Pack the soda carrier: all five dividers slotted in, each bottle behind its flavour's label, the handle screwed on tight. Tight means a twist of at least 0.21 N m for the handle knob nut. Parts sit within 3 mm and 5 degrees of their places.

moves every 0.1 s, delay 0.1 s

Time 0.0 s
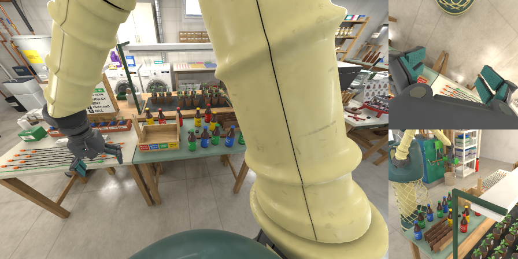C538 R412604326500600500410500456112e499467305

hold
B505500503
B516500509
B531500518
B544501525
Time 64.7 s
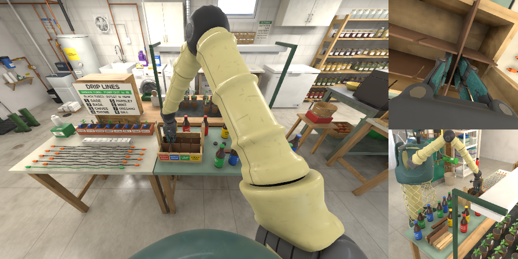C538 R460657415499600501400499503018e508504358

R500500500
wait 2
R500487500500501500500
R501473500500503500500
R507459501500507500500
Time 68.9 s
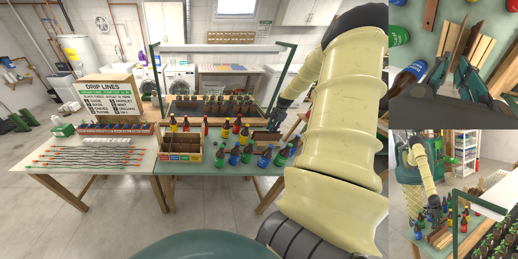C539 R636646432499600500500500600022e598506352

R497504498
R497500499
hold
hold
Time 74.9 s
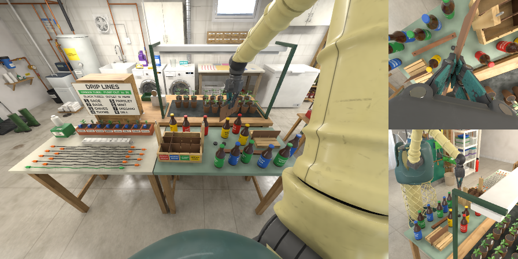C538 R544590423500600496423503563002e560468325

R443496494500488501500
R445500494500488502500
R445502493499488502500e483502505
R445505493499489501500e482504508
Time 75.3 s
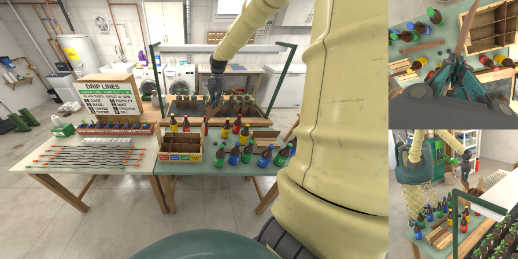C538 R522589421500600495414502550002e550467326

R445508494500489501500
R446514494500488501500
R448520494500488502500
R452527494499488502500
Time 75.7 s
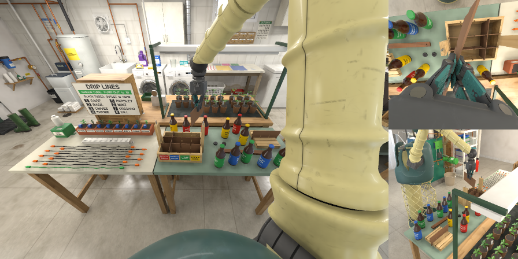C538 R499594418500600495406502534002e540471331

R457533495499488502500
R465541496500488501500
R473548496500488501500e485522526
R482550497500489502500e492524528
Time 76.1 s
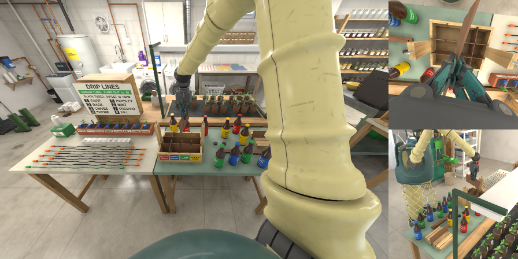C538 R480612415500600493401501514002e531479341

R490550498500490502500e494525527
R496539499500493501500
R498527499500496501500
R499515500
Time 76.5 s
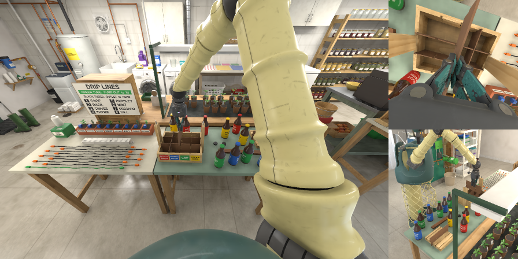C539 R477629415499600492400499504002e528488349

R501507500501499500500
hold
R500500500500500500500
hold
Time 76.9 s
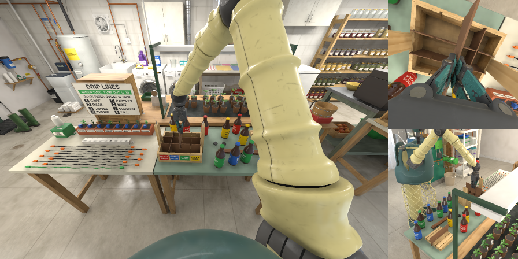C538 R477632415499600493400499502002e527489350

hold
R499501500
R498502501
R498505501
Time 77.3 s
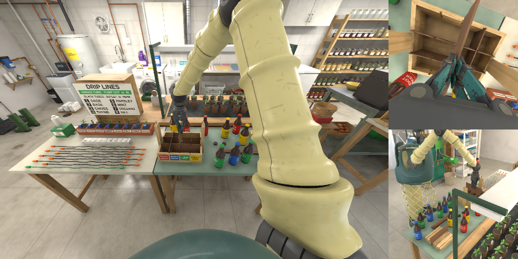C538 R477632415499600493400499503002e527489351

R500510500
R500516499
R500520499
R500519500
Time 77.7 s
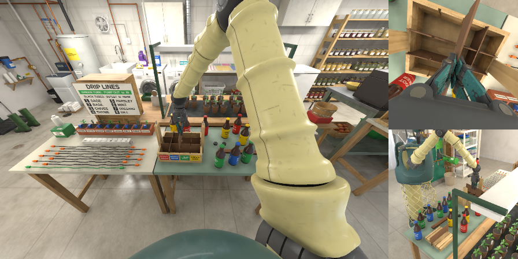C538 R476639415499600493400499503002e525493354

R500514500
R501507499
hold
hold
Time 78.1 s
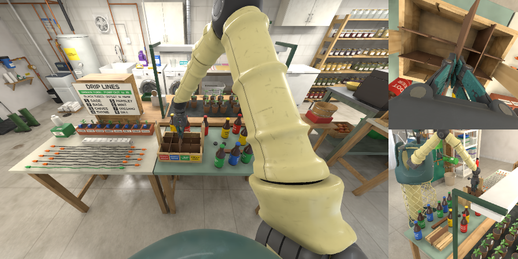C538 R477643415499600493400499503002e524495355

hold
hold
R499504500500501499500
R499509500
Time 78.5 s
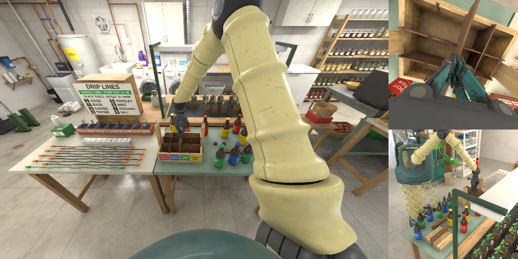C538 R477643415499600493400499503002e523495355

R499510500
R500508500501500500500
R500509499504500500500
R500511496506500500500
